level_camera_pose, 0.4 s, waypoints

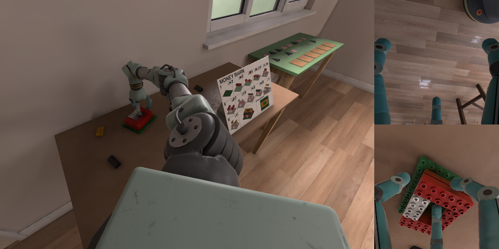R -261 594 667, -3 100 -1, 87 3 -49, 65, tips 0 -54 147, 29 16 147, -29 17 147. L -155 317 -667, 0 100 0, 21 0 98, 142, tips 0 82 147, 71 -41 147, -71 -41 147. Base. Head -78 47. Camera 1403, 0 73 68, 100 0 0
R435649417497600499587503451065t500500500i500500500m500500500 L461579083500600500521500598142t500500500i500500500m500500500 B500500500 E500500

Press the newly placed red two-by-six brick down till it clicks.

R435647417497600499587503451060t500505500i499500500m501499499
